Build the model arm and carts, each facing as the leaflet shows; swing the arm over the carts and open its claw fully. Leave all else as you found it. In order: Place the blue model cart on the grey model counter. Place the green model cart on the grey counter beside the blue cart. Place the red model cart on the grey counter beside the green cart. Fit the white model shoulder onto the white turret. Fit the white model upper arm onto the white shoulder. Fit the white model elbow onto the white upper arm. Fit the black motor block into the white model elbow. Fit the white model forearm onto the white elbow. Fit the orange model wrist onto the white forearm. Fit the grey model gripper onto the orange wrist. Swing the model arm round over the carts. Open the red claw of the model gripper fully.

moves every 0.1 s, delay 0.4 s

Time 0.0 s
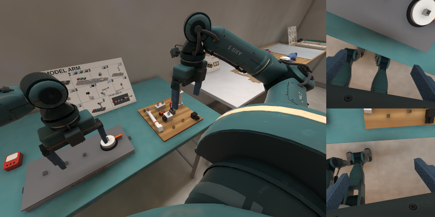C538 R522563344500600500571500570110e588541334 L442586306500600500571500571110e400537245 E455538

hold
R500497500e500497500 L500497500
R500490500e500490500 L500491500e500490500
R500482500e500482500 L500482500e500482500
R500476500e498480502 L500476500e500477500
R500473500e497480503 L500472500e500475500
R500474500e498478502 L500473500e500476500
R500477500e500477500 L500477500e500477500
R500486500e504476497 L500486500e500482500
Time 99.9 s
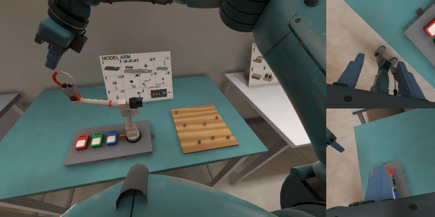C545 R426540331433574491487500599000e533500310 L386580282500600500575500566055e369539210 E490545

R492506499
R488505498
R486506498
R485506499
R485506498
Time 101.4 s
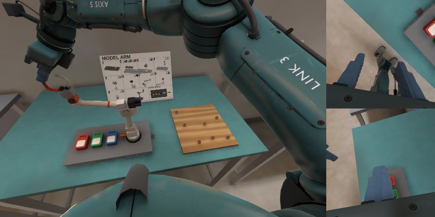C545 R412551331433574490486501599000e519510308 L386580282500600500575500566055e369539210 E490545

R503498501
R507495501
R510491501
R511488501500500499500
R513479502500500498500
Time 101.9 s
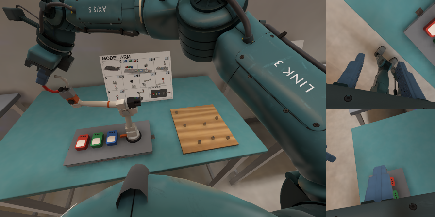C545 R411552331433574491487500599000e518511308 L386580282500600500575500566055e369539210 E490545

R519472504501500495500
R533472506502499490500
R548477508503497486540
R559484510503497484540
R563490511503497483540
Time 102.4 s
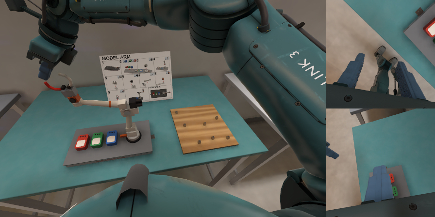C545 R416547331434574491487501599000e522507308 L386580282500600500575500566055e369539210 E490545

R563494511503497483540e526480496
R561495511502497483540
R552496509502497485540
R541498507502497487540
R523500503501498491540
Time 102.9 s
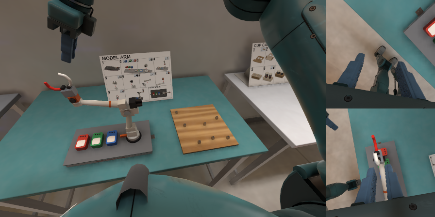C545 R440536336453588493483499599021e533495307 L386580282500600500575500566055e369539210 E490545

R508501501500499496540
R500501500500500499540
R499500500500500500535
R500500500
hold
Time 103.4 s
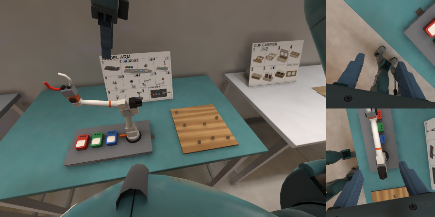C545 R464534340474597495479500598066e542489305 L386580282500600500575500566055e369539210 E490545

hold
hold
hold
hold
hold
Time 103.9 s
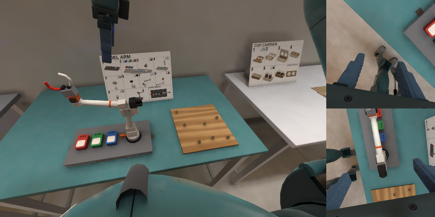C545 R464534340475597495478500598110e542489305 L386580282500600500575500566055e369539210 E490545

hold
hold
hold
hold
hold
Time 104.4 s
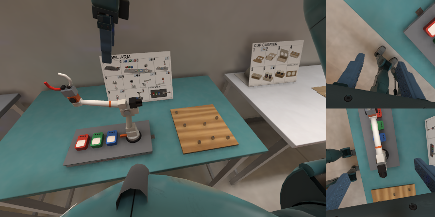C545 R464534340475597495478500598110e542489305 L386580282500600500575500566055e369539210 E490545

hold
hold
hold
hold
hold
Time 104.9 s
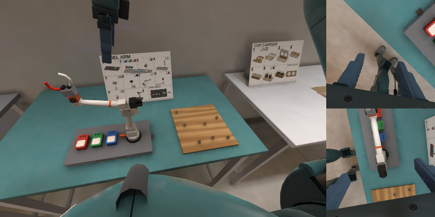C545 R464534340475597495478500598110e542489305 L386580282500600500575500566055e369539210 E490545

done
